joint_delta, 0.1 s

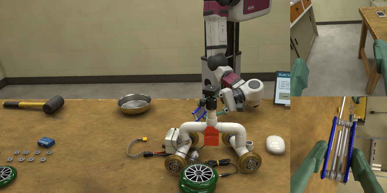R joints 6 12 66 -57 -104 38, 282 -497 63, -39 -89 -24, -35 -10 93, 36. L joints 1 62 51 -33 76 -92, 436 474 228, 70 -68 -21, -64 -74 21, 100. Torso joints 796. Camera 1127 -1280 669, -77 48 -42, 56 82 -9

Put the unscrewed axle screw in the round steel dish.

R484498547502499500464 L500500499500500500500
